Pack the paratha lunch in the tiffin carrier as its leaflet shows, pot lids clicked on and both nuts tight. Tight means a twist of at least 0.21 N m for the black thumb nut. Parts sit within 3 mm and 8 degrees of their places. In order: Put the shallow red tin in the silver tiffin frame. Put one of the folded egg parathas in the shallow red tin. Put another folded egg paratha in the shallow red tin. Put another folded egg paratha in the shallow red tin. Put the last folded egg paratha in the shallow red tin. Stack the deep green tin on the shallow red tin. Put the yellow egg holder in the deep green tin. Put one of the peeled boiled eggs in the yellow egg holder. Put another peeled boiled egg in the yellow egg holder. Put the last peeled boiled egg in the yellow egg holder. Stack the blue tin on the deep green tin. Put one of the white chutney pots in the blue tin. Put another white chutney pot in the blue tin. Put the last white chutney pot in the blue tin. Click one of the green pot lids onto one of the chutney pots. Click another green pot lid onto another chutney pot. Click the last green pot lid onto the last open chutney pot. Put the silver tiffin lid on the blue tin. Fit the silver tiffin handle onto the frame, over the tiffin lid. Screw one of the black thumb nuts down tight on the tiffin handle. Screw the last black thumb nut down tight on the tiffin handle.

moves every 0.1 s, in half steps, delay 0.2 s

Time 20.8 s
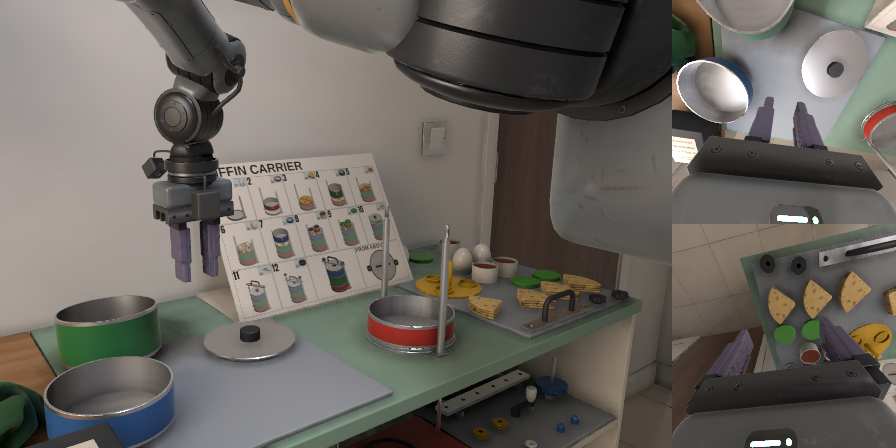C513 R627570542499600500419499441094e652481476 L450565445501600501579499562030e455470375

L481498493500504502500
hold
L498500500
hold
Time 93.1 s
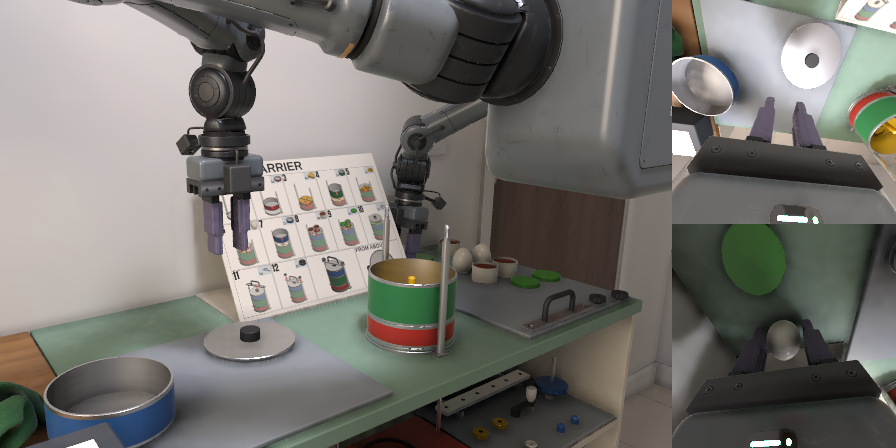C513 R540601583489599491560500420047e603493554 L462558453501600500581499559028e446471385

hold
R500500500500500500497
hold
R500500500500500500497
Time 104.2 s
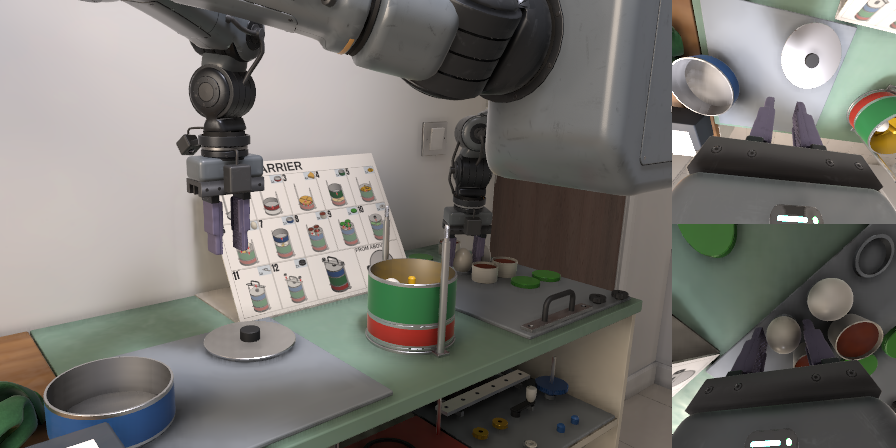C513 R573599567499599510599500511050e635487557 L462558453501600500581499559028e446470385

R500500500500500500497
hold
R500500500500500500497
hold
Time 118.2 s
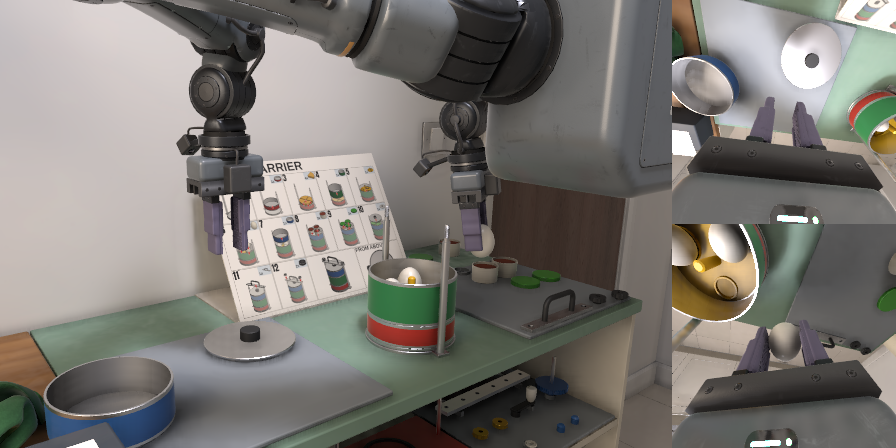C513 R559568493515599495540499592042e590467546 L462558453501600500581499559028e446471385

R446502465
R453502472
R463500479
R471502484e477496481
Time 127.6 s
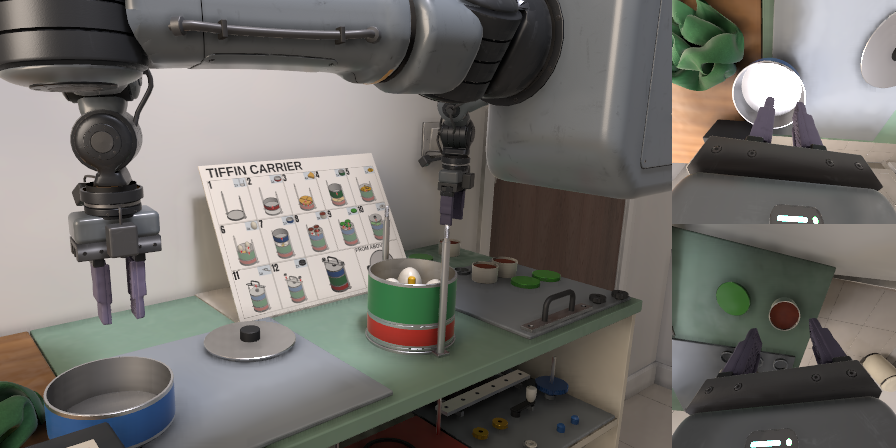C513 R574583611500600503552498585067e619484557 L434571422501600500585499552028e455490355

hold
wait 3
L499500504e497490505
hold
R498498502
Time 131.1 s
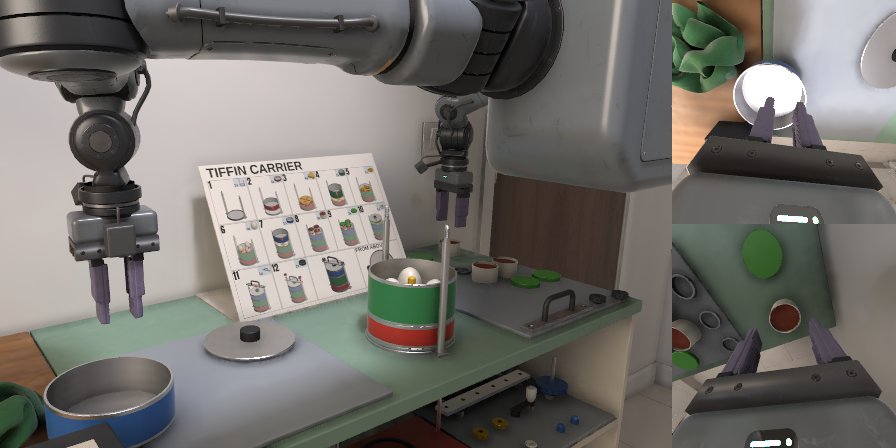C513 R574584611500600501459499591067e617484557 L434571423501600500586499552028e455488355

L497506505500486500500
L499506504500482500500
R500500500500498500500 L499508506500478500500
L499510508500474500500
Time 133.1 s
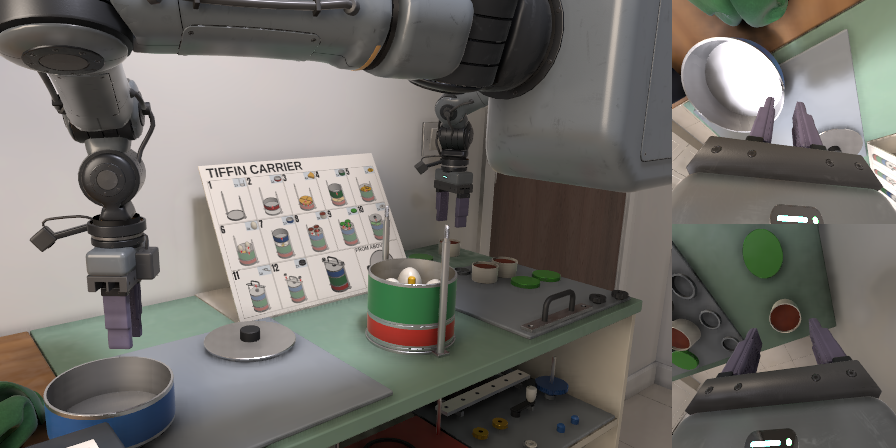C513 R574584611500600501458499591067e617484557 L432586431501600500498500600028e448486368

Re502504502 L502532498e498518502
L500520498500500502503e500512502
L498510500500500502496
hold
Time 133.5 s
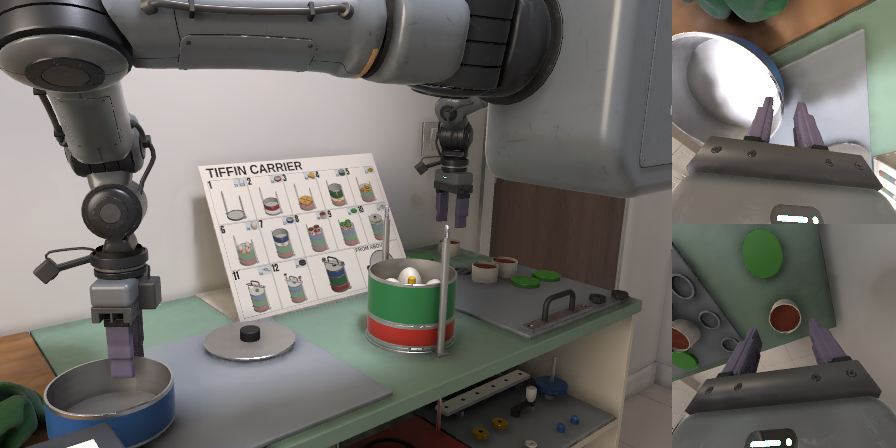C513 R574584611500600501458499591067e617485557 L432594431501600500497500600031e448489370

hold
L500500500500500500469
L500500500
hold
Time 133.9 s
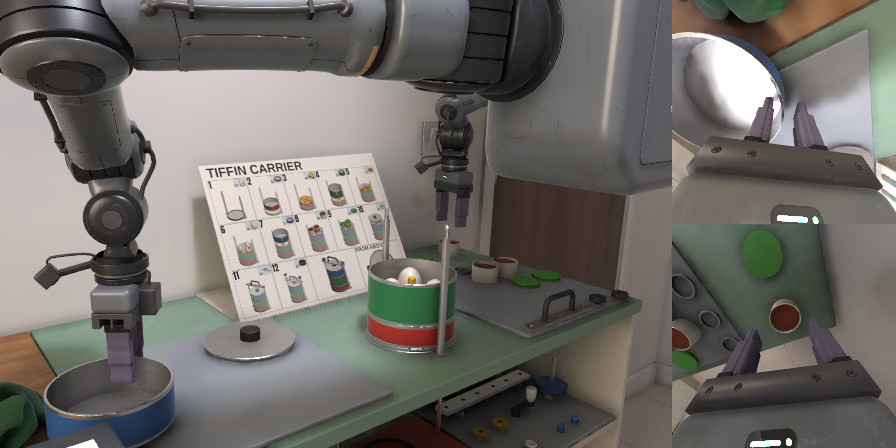C513 R574584611500600501458499591067e617485557 L432595431500600500497500600020e448489370

hold
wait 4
L502500498
hold
L500500498
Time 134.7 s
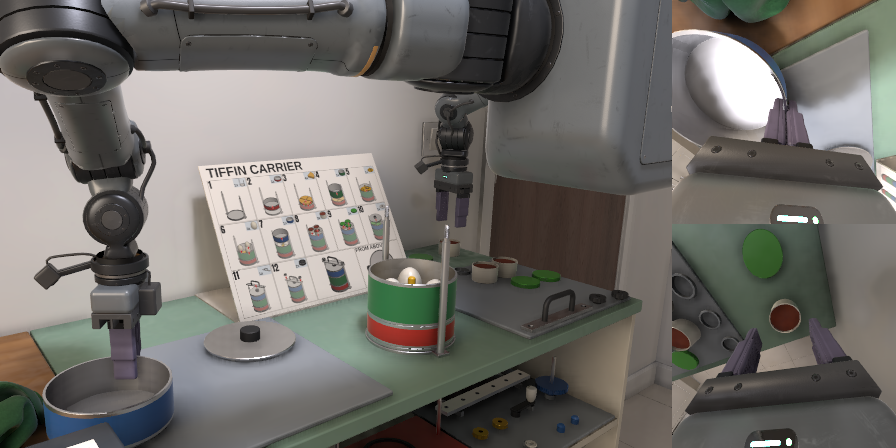C513 R574584611500600501458499591067e617485557 L432595431500600500497500600006e448489370

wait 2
L502488500
L504474501
L505464507
L508458511
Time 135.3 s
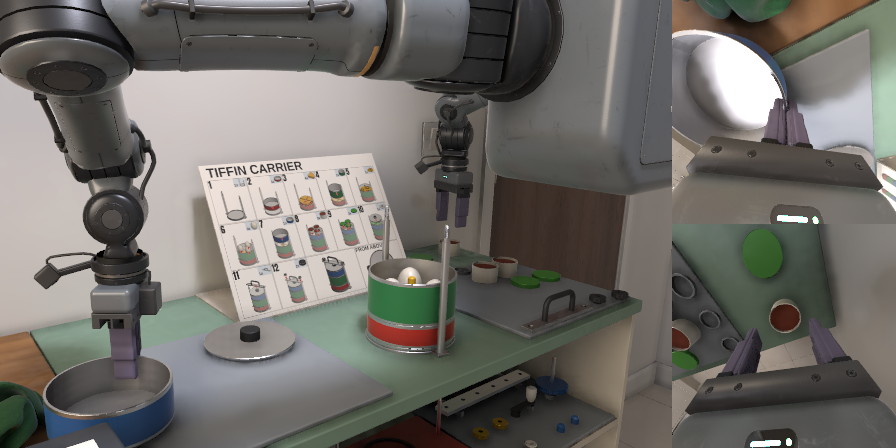C513 R574584611500600501458499591067e617485557 L433593431500600500497500600006e448489368

L516450516500506498500
L530448522500514498500
L545458530498522500500
L556466540498530500500
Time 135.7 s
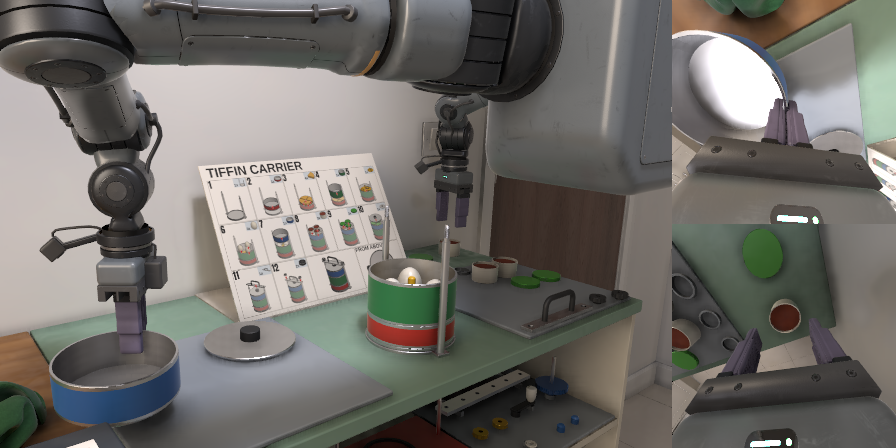C513 R574584611500600501458499591067e617485557 L436583434500600501500499600006e449487368

L561468544500534500500
L561468544500534500500
L561468542498534500500e487478550
L561468546500534500500e488474552
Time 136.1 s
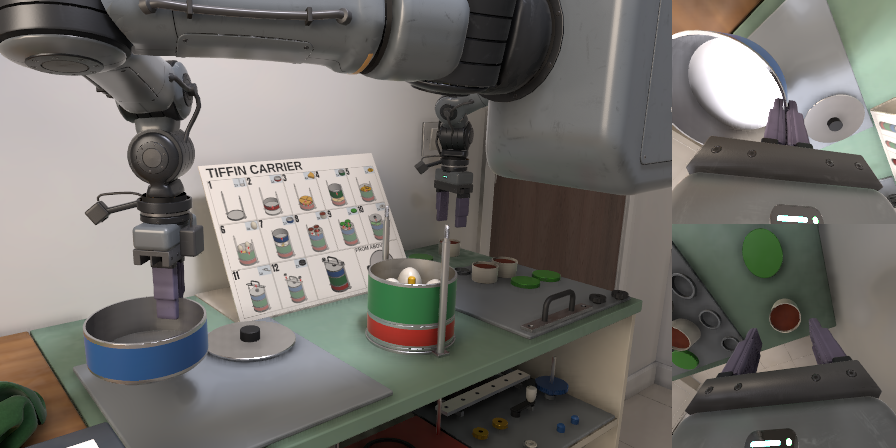C513 R574584611500600501458499591067e617485557 L448575443500600501523499597006e446485375

L565472545500534498500e490474558
L569476540498534498500e492466566
L568478538498532500500e494466570
L571482540500530500500e499462573
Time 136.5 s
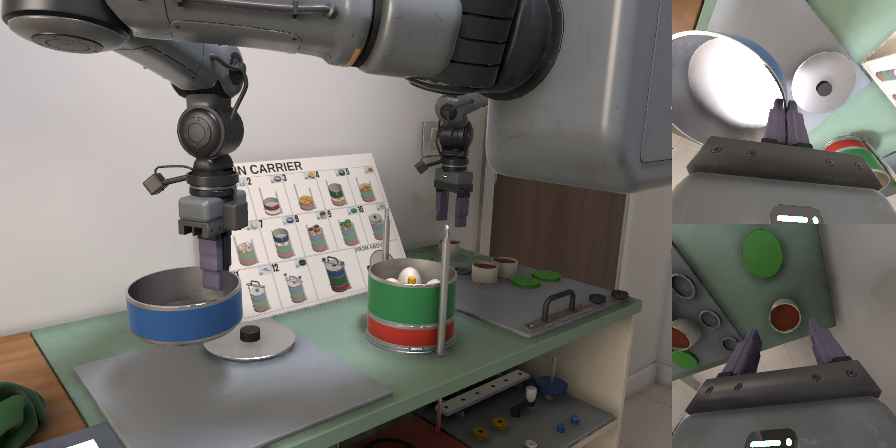C513 R574585611500600501458499591067e617485557 L462569452501600501548499588006e444479388

L572490536500530500500e505462576
L573492532500530500500e507470576
L573494532500530500500e510480579
L573494532500528500500e514484583
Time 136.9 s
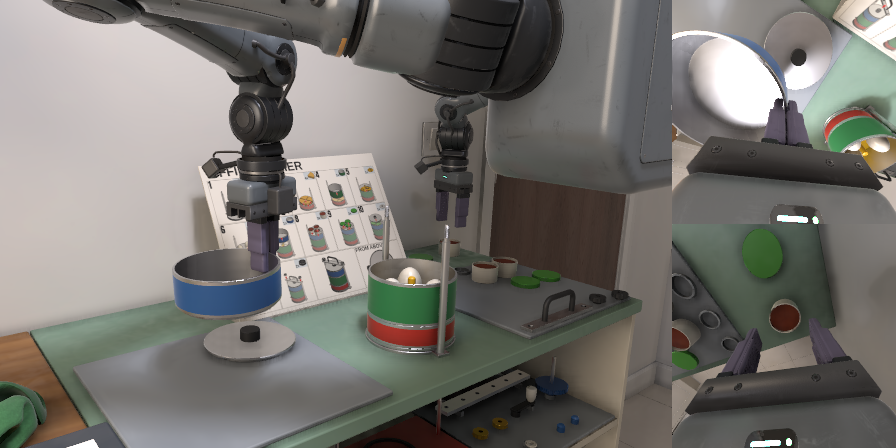C513 R574585611500600501458499591067e617485557 L478566461500600501567499574006e445471404

L576494533498528500500e518486584
L578494533498528500500e525488587
L578494533500522500500e531488586
L578494533500516500500e535490588
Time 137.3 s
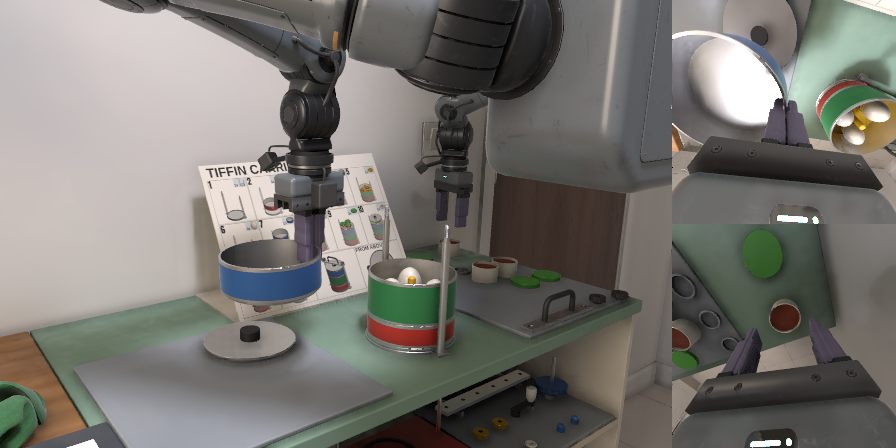C513 R574585611500600501458499591067e617485557 L495565468500600500582500557006e449468423

L576496535500510500500e541494585
L572498538e544496580
L570498534e547498574
L567498531e548500568
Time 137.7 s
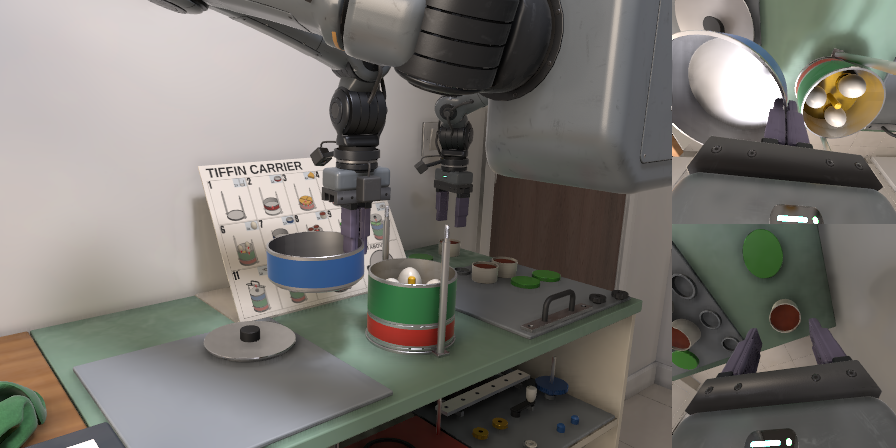C513 R574585611500600501458499591067e617485557 L512564476501600500588499548006e458467442

L561500527e545502558
L552500525e542500548
L543500520
L535500517
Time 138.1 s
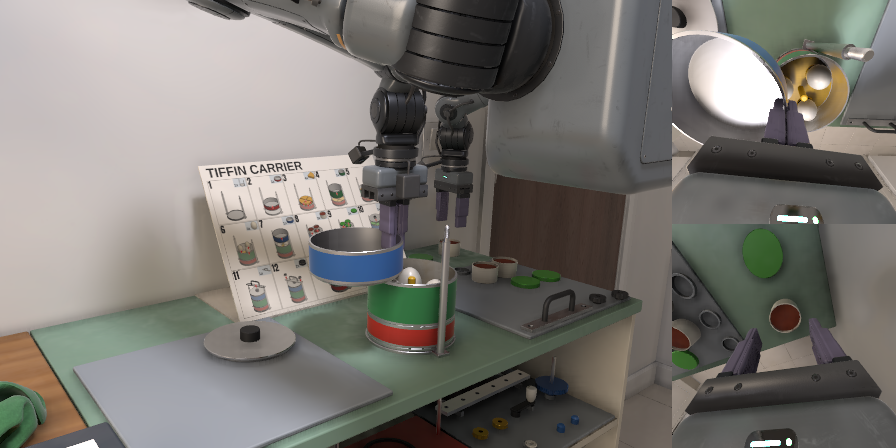C513 R574584611500600501458499591067e617485557 L527564483501600500588499548006e467467455

L526498512
L517498508
hold
L500500502
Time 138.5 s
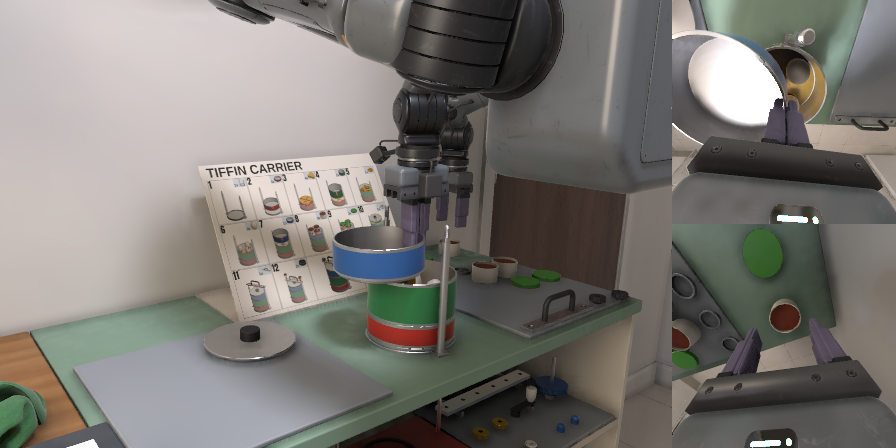C513 R574584611500600501458499591067e617485557 L534564486501600500588499548006e472467460

hold
hold
L505500503498500502500
L511502506
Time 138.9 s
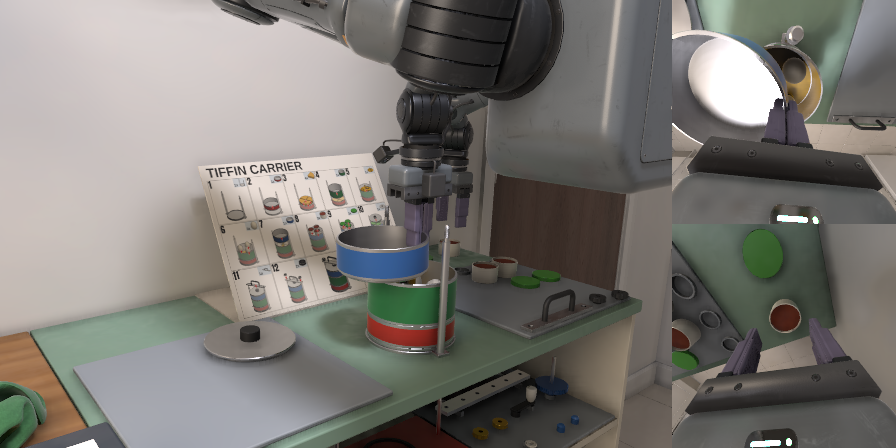C513 R574584611500600501458499591067e617485557 L535564487501600500588499548006e472467460

L518502510499500504500e525492519
L520504511e535484521
L524504515499502504500e540478522
L527502516e540484524
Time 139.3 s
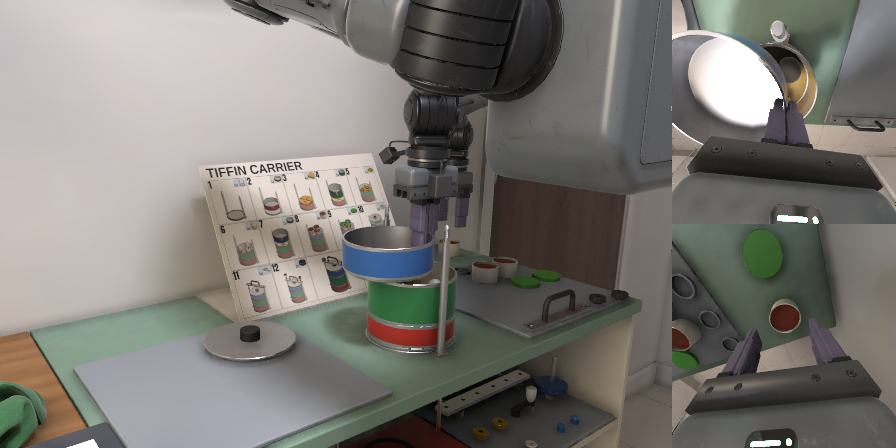C513 R574585611500600501458499591067e617485557 L538565489499600499588501548006e478466464

L529502516498500502500e533496521
L526504514e529502520
L522502513
L518500512
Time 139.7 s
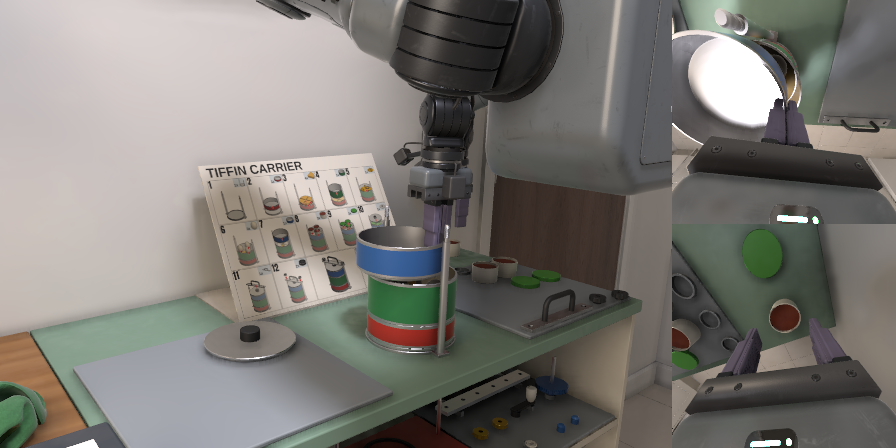C513 R574585611500600501458499591067e617485557 L544566492498600498588503548006e485465469

L513502508
L511500504
L507500503
hold
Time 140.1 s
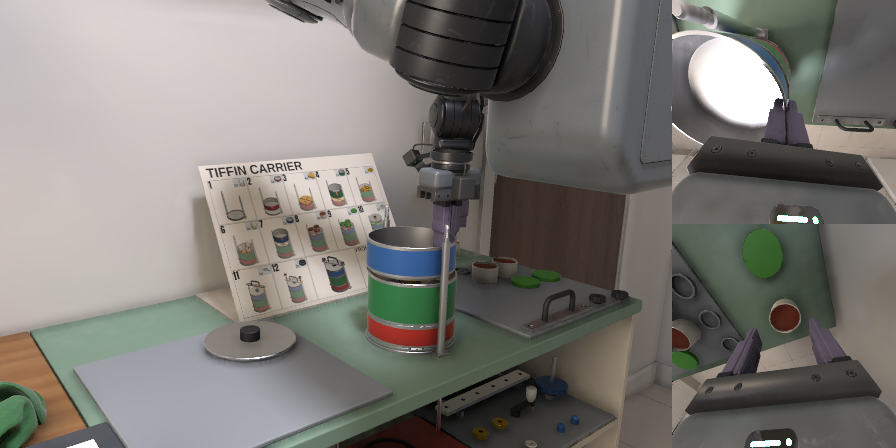C513 R574585611500600501458499591067e617485557 L547567494498600499588503548006e489465471

hold
hold
L498502498
L498506498
L498508498
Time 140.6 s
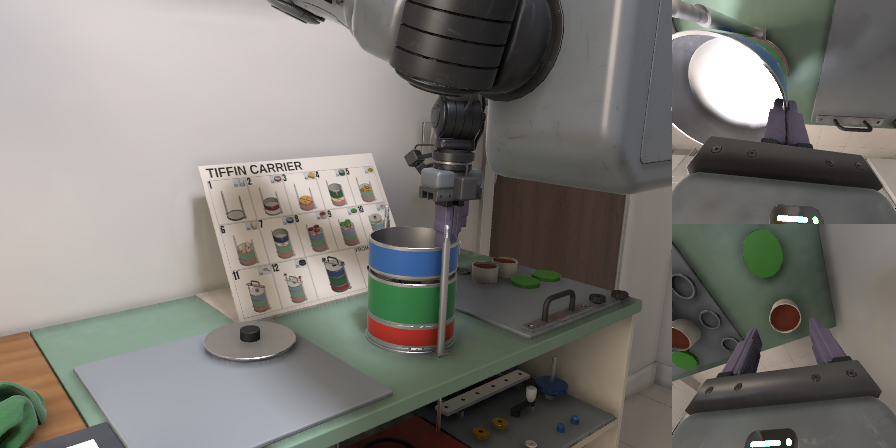C513 R574584611500600501458499591067e617485557 L548567494498600499588503548006e489466471

L500506498
L500506500
L498506500
hold
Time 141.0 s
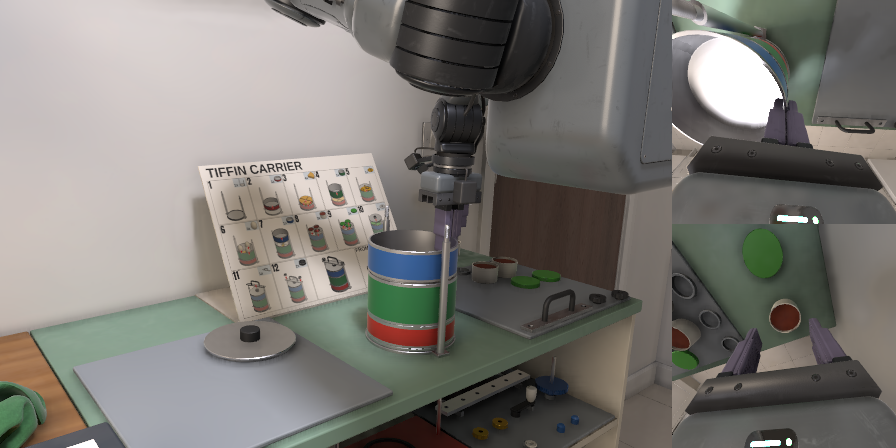C513 R574584611500600501458499591067e617485557 L548569494497600499588503548006e489467472

hold
L498502500500500500516
hold
hold
hold
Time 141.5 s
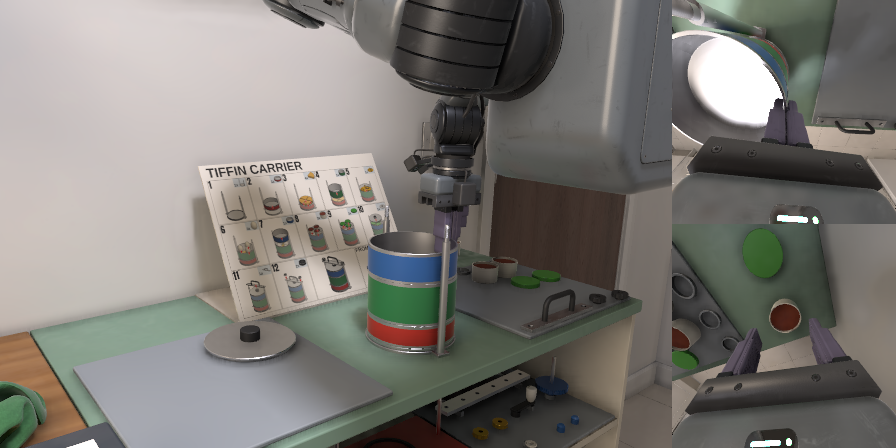C513 R574584611500600501458499591067e617485557 L548569494498600499588502548006e489467472

hold
hold
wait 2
R500506502 L500486500
R502512502 L500472500500500498500
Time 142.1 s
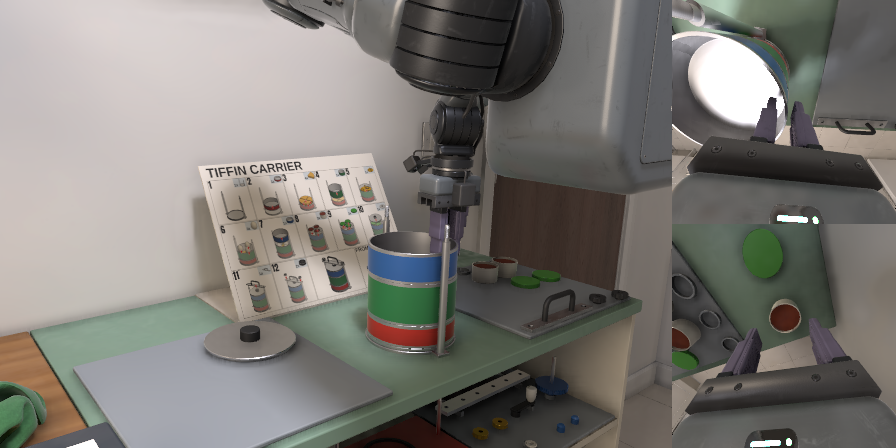C513 R574584611500600501458499591067e617485557 L547569494498600499588503548022e489467472

R502520502 L498460498501500496500
R502524502 L493454495501500496505
R500528502 L471460484502500498500
R500530502 L450470473502500498504
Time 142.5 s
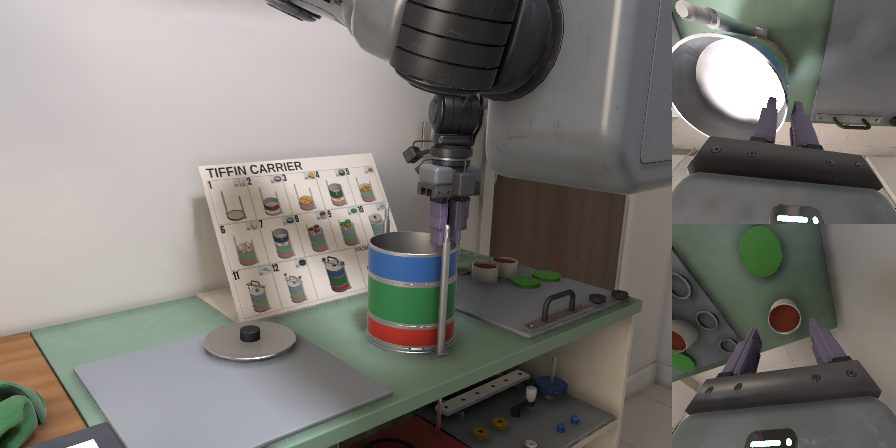C513 R574588612500600500458499591067e616487557 L547562494500600500588501548022e485463468

R500532500 L432478464e439478444
R500530500 L425484460
R502526500 L421488459
R502520502 L419488457498500500506
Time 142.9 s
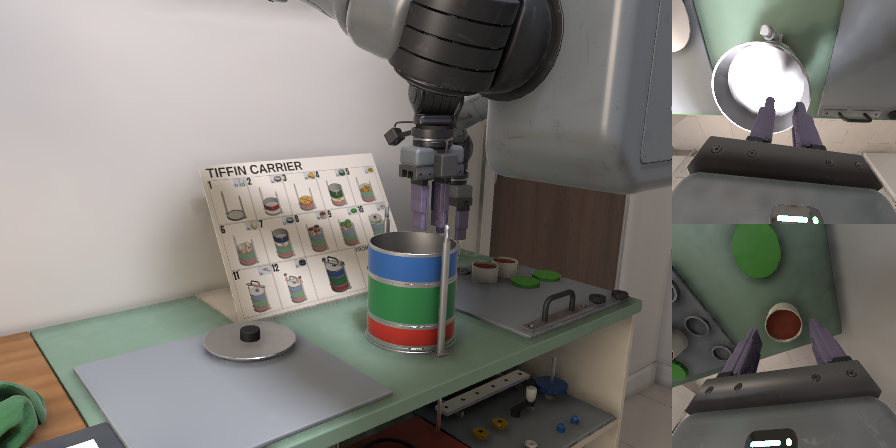C513 R575594612500600500458500591067e614492556 L535556487501600501588499548027e472458456

R500516502 L418490464498502500500
R498512500 L417494472500504502510
R500506500 L416498480500504502500e459498425
L417500484498504500504e465500426
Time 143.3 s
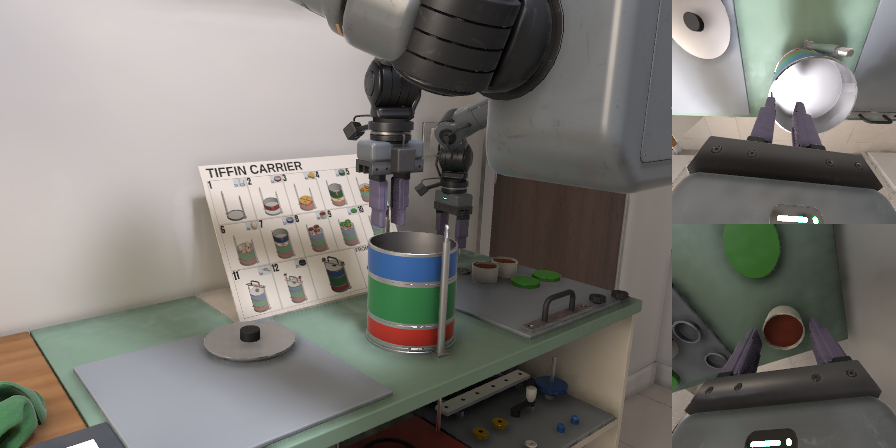C513 R575599612500600500458499591067e612495556 L517554479501600500588499547035e459458439

L413498487500504500500e467506426
L411498489500506500503e469508430
L410498491500506500500e476508435
L410496491500506502504e483508438
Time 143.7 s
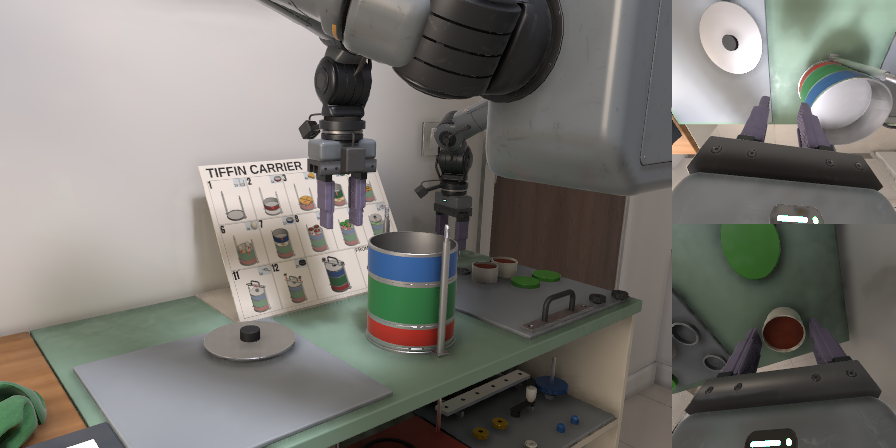C513 R575599612500600501458499591067e612495556 L498553475501600500590499544043e451459422

L416496492500504502500
L424496493500504500500
L436498493500504500500
L449500495500504502503
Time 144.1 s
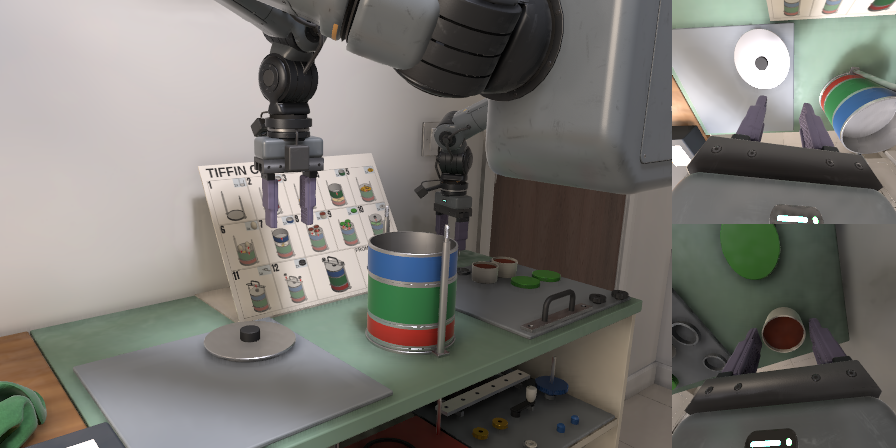C513 R575599612500600501458499591067e613495556 L478553473501600500592499540047e448461409

L461500496
L471498496
L484498498
hold
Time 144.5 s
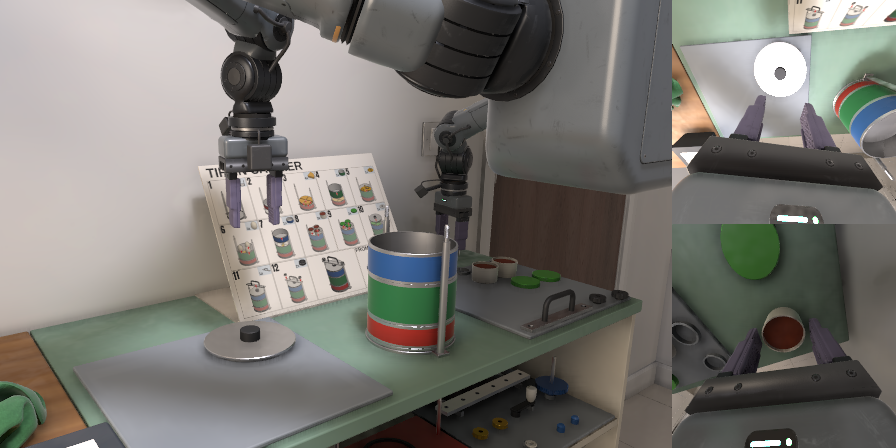C513 R575599612500600501458499591067e612495556 L468552472501600500593499538050e447462405

hold
hold
hold
R500500500500500500495
hold
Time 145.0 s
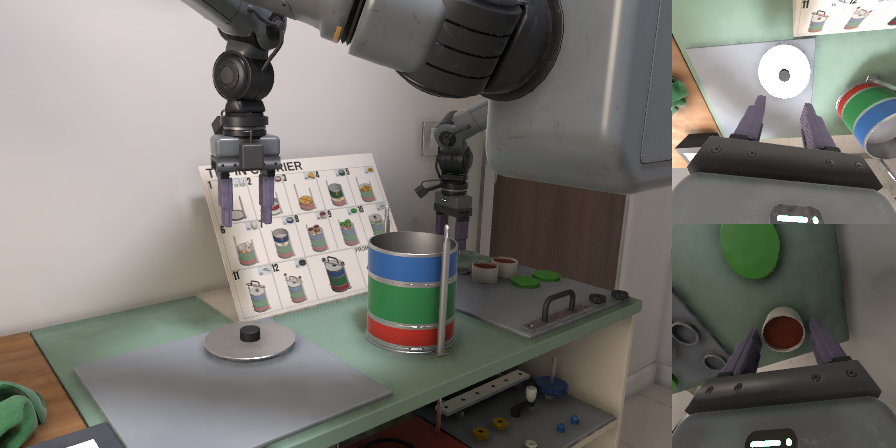C513 R575599612500600501458499591067e612495556 L467552472500600500593500538050e447462405

hold
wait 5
R500500500500500500495
hold
R500500500500500500495
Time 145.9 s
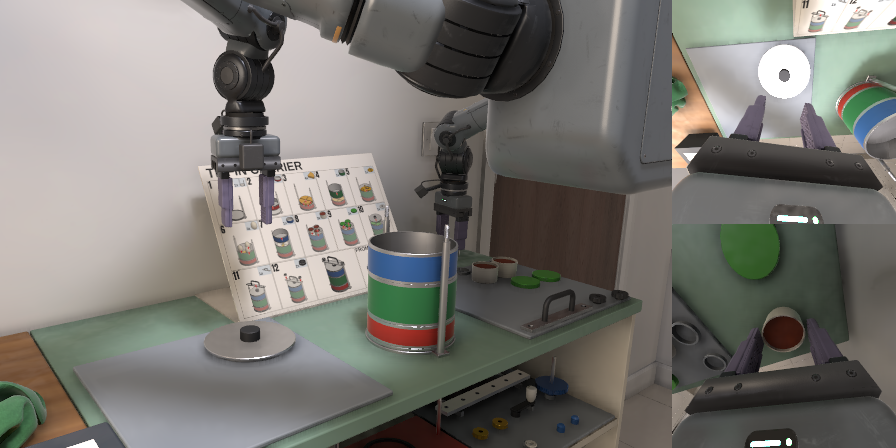C513 R575599612500600501458499591057e612495556 L467552472500600500593500538050e447462405

hold
R500500500500500500495
hold
R500500500500500500495
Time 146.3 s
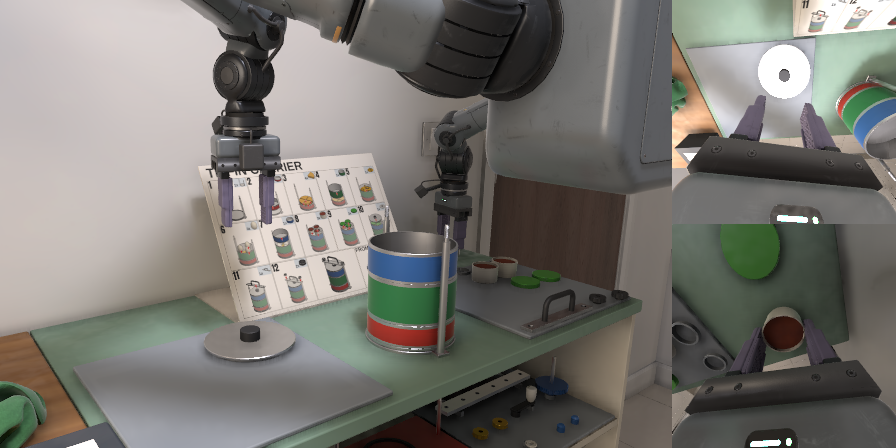C513 R575599612500600501458499591053e612495556 L467552472500600500593500538050e447462405

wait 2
R500492500
R500484498
R500476500
R500472498
R499466496
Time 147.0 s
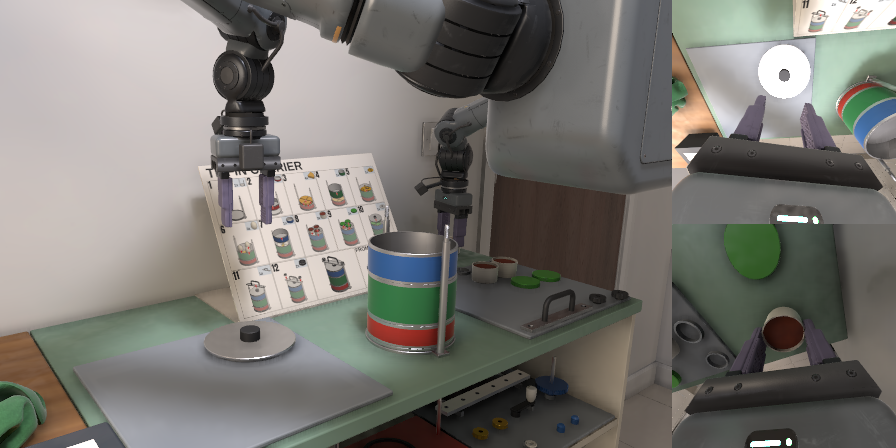C513 R575596612500600501458499591053e614492556 L467552472500600500593500538050e447462405

R499464492
R498458486
R495456479
R495456468
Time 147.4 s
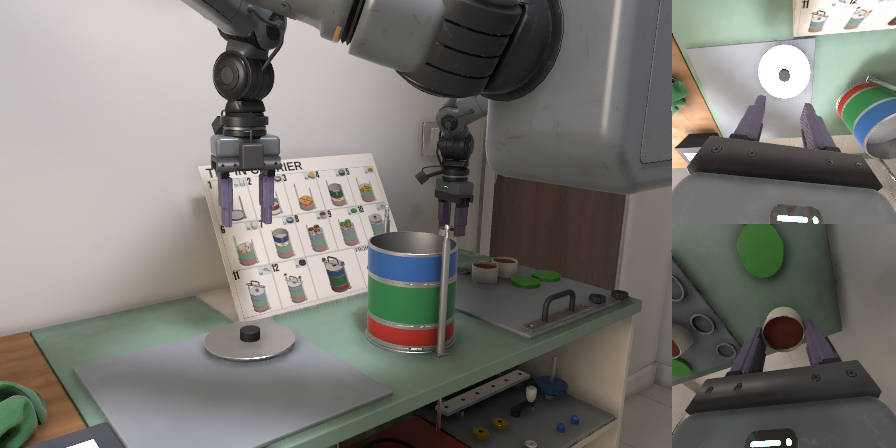C513 R574588610500600501458499591053e618487557 L467552472500600500593500538050e447462405

R494458458500498500500
R490462447
R487466439
R489470437498498500500
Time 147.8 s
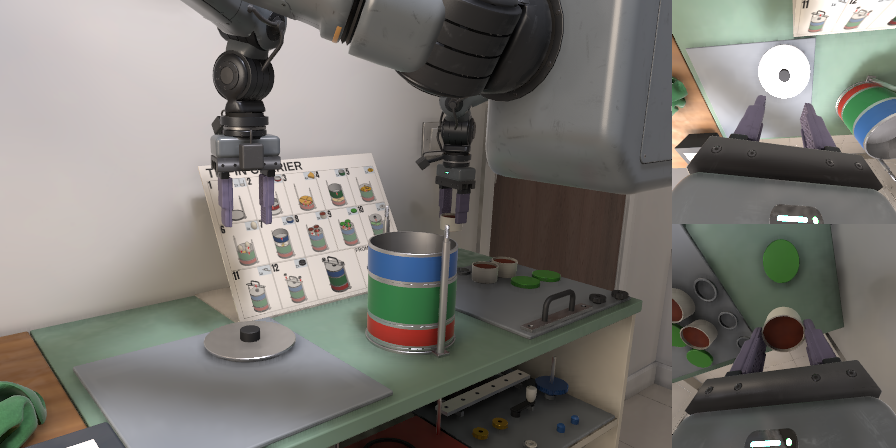C513 R573579601500600501458499591053e626479557 L467552472500600500593500538050e447462405

R489472437
R488472435
R488472431500498500500
R490474433e514480496
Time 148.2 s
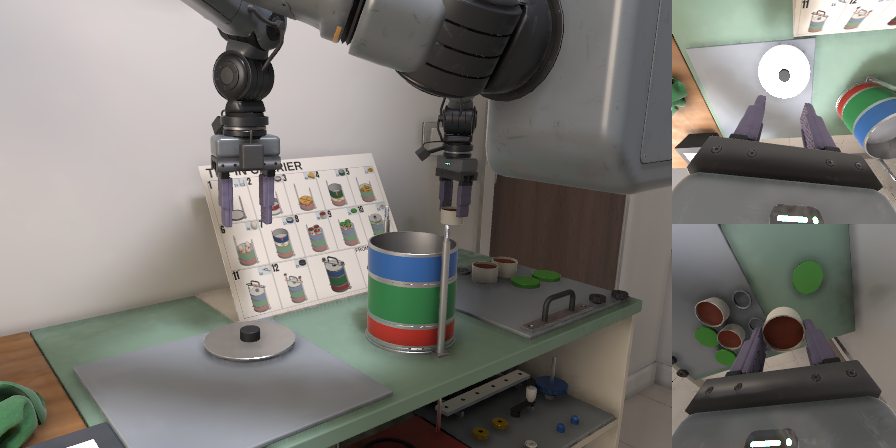C513 R570572586499600501457499590053e633475556 L467552472500600500593500538050e447462405

R488476435498498498500
R489474437
R491472437500498500500
R491472437
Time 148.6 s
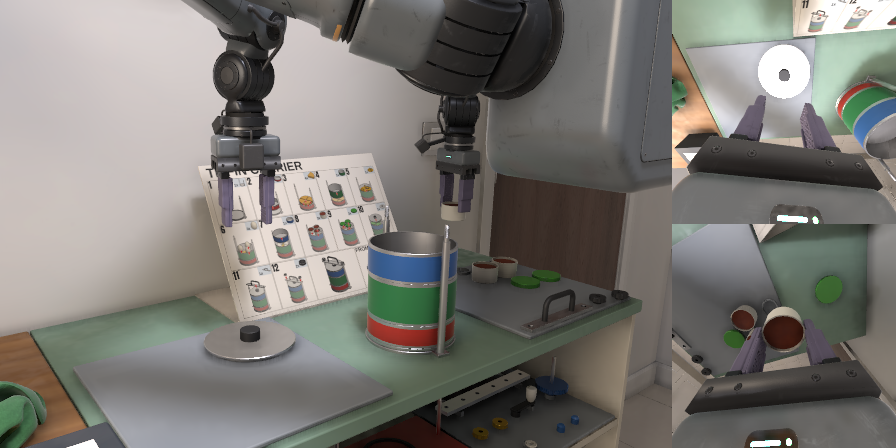C513 R568566572500600501456499590053e635472556 L467552472500600500593500538050e447462405

R489472437498498500500e497474494
R487472437e489462492
R487472437e487470494 L500500500
R486476435500498500500e487482496
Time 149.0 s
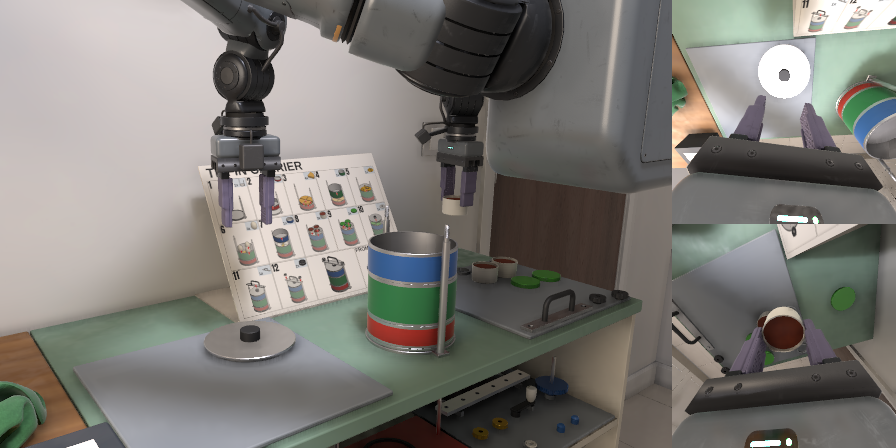C513 R565560557500600501454499589053e635466554 L467552472500600500593500538050e447462405

R486480431e481484495
R486482431e475470492
R484484434498498500500e470466490
R484488432e469478493
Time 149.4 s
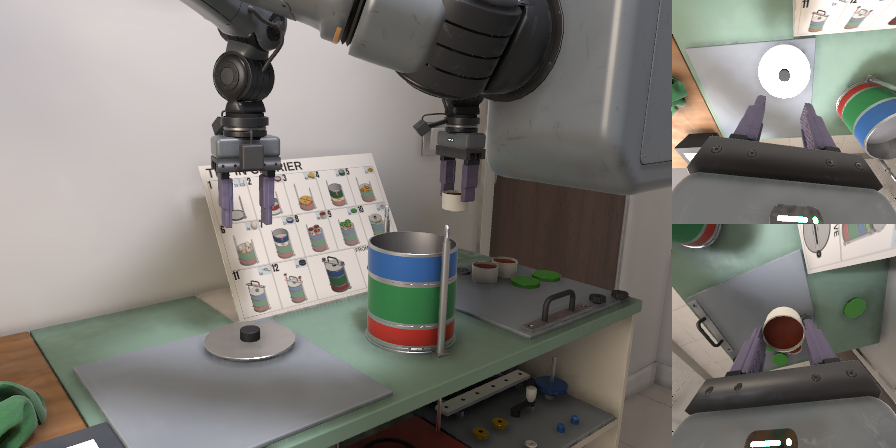C513 R562555542500600501453499589053e631461553 L467552472500600500593500538050e447462405

R484492430
R482494430
R480496432
R480498432
